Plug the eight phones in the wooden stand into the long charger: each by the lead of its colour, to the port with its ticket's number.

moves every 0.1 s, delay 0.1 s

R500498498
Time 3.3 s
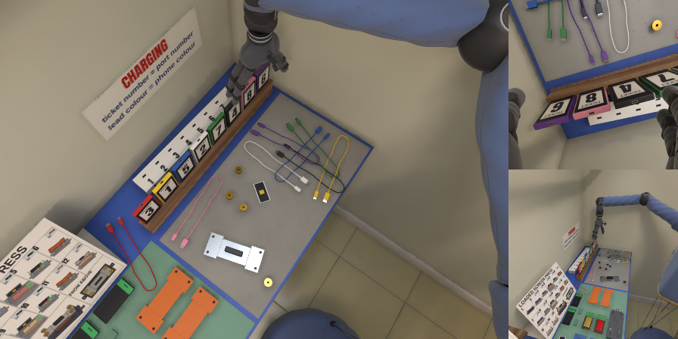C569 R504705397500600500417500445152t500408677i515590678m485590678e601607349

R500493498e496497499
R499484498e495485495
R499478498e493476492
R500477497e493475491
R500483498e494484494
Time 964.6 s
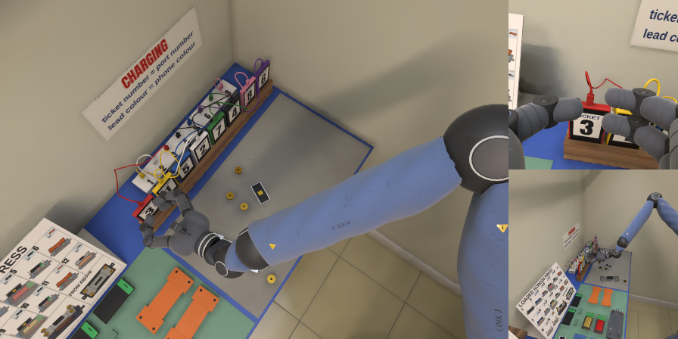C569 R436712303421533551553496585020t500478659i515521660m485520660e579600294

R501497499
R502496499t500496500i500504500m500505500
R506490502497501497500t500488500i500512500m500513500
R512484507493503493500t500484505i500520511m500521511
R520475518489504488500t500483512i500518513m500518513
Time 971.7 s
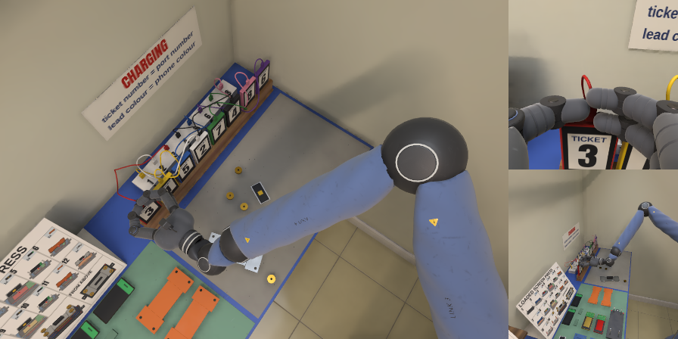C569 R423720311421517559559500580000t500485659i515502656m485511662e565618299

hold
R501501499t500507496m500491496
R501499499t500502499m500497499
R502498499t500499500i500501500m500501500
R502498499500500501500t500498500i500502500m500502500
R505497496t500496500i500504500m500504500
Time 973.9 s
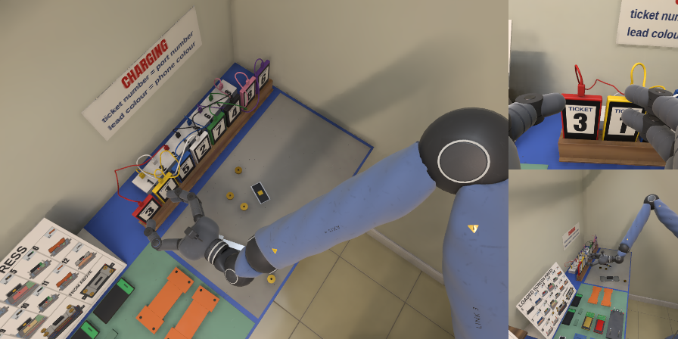C569 R445716303421523557559500581079t500448675i515550677m485550676e577596291

R549495524496501495500i500519501m500519501
R547497535497501495500m500512501
R545499540497500496500
R545498542498500496500
R546498542498500496500
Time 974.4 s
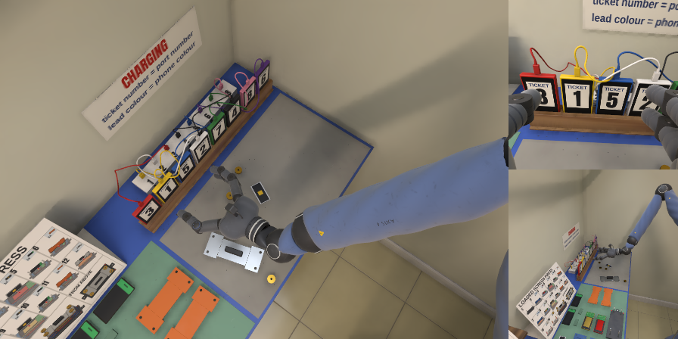C569 R471715319424533556559500581121t500427677i515571678m485571678e592582283

R544498540498500497500
R540498538498501497500
R534499532498501497500
R526498524
R517498514499500499500e501499499
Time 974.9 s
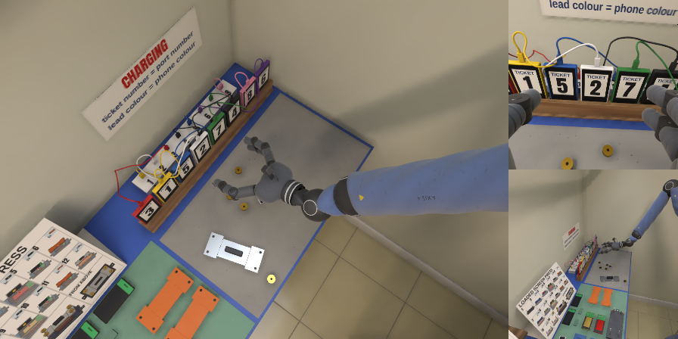C569 R491715339426539554559500581122t500427677i515571678m485572678e601577279

R508498506e497500500
hold
hold
hold
hold
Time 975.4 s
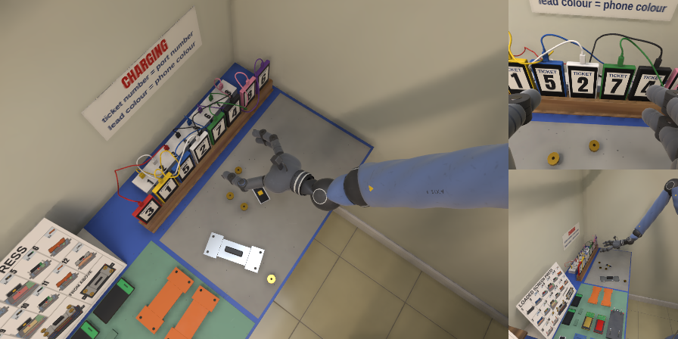C569 R494715342426540554559500581122t500427677i515571678m485572678e601576278

hold
hold
hold
hold
hold
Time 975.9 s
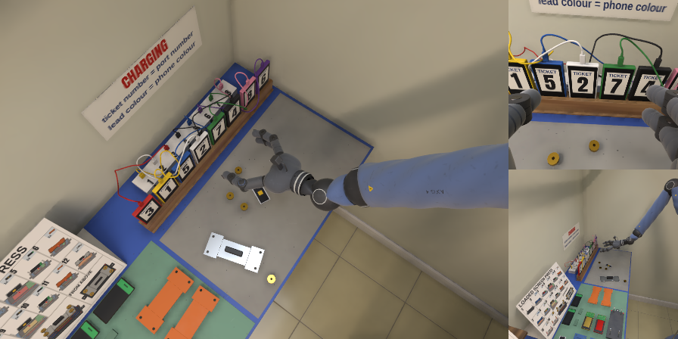C569 R494715342426540554559500581122t500427677i515571678m485572678e601576278

hold
hold
hold
hold
hold
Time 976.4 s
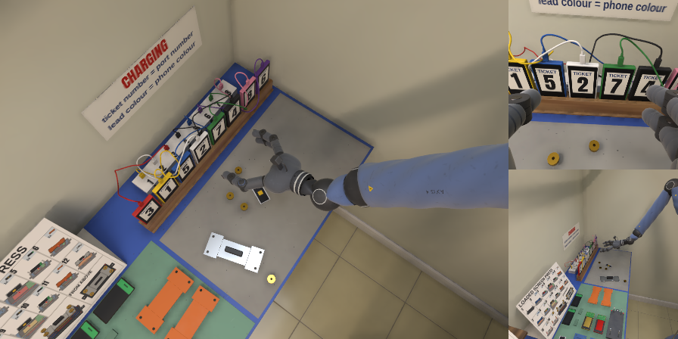C569 R494715342426540554559500581122t500427677i515571678m485572678e601576278

done
